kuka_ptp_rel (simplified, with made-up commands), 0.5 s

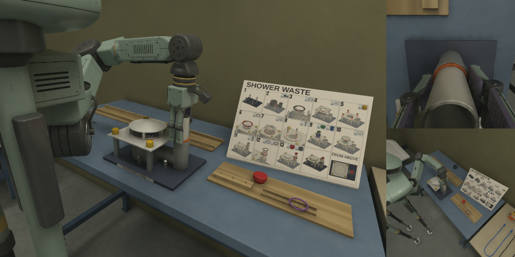R joints -47 109 63 132 58 96 -1, 502 -134 980, 0 0 -100, -100 0 0, 46. Torso joints 619. Base. Camera -25 -473 1252, 81 46 -37, 52 -85 7

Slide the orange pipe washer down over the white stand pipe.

PTP_REL {A1 -0.03, A2 0.06, A3 -0.09, A4 -0.03, A5 -0.13, A6 0.08, A7 0.00}
GRIP(57.8)
